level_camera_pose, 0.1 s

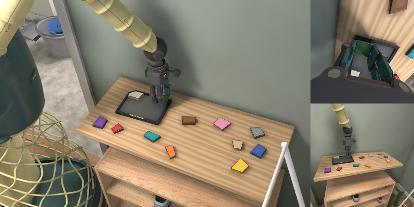R -80 1028 1067, -1 100 0, -45 0 -89, 42. Base. Camera 1076, -7 71 70, 100 10 0
R480757517499600500455500411042 B500500500

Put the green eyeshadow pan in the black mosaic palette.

R480757517499600500455500411039
